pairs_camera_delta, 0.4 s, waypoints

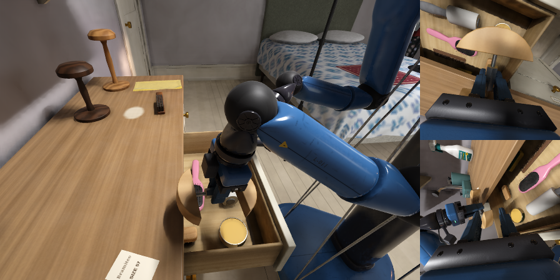R 89 -7 528, -66 72 -24, 5 35 93, 40. L 14 115 429, -20 73 66, 25 69 -68, 21. Camera 560, 1 -79 -61

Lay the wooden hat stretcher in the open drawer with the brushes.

R: position x=+69 y=-8 z=+74 rotation rx=+12.5 ry=+5.4 rz=-8.1 grip=-12 | L: position x=+30 y=+55 z=+49 rotation rx=-4.1 ry=+7.4 rz=+4.9 grip=-12
